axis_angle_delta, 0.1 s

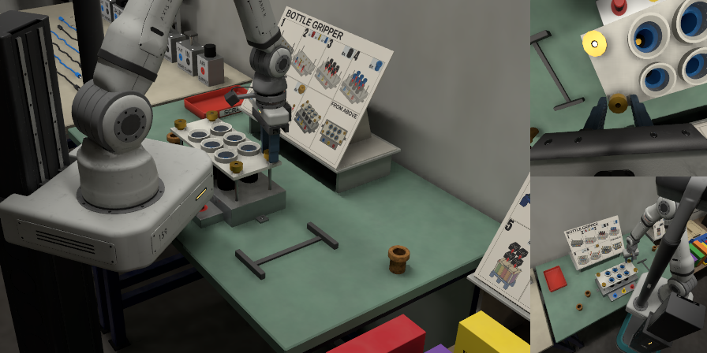R 225 352 967, 0 0 -100, -67 74 0, 37. Base. Camera 755 -987 1731, -33 80 -50, 93 38 1

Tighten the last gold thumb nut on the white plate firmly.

position: 0.0 0.0 0.1; rotation: -0.02 -0.01 1.00 7.8; gripper: 0.0
base: 0.0 0.0 0.0
